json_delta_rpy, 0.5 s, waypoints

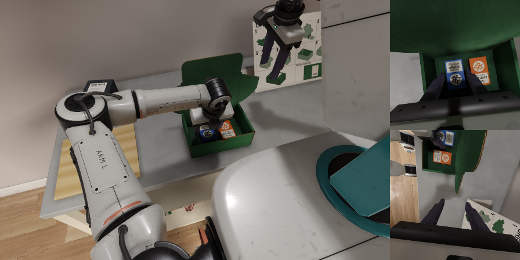R 522 -199 235, 13 -9 -99, 99 -4 14, 66. L 469 39 46, 29 -1 -96, -5 -100 0, 66. Base. Camera 43 195 624, 60 -16 -78, -29 -96 -3

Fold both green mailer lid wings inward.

{"right": {"position": {"x": 12.2, "y": 58.7, "z": 7.9}, "rotation": {"roll": -4.1, "pitch": 1.4, "yaw": -1.0}}, "left": {"position": {"x": -4.9, "y": 4.7, "z": 61.6}, "rotation": {"roll": 0.6, "pitch": 0.4, "yaw": -3.0}}, "base": {"forward": -0.1, "left": -0.1, "turn_left": 0.0}}
